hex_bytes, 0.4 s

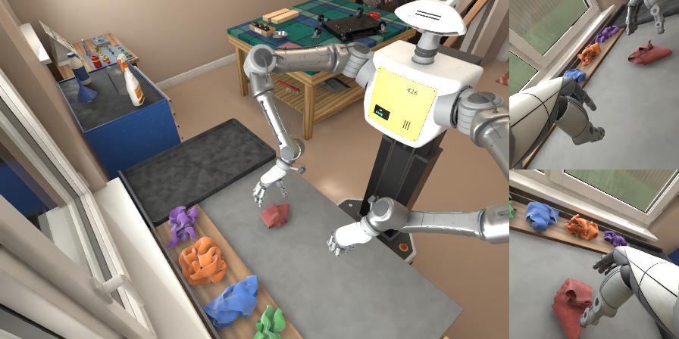R 7 953 750, 5 98 -19, -96 -1 -29, 96, tips 10 -5 134, 24 108 136, 7 107 135, -11 108 131. L 231 930 508, 0 100 0, 99 0 11, 23, tips 14 -23 134, 17 -79 136, 7 -47 80, -11 -44 72. Base. Camera 1061, -5 72 70, 100 7 0

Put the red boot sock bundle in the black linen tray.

86976798581D69C72D5D281789B8018077508017FF74B800800748801800800800800800800C5C800800800800800800800800800800800800800800800
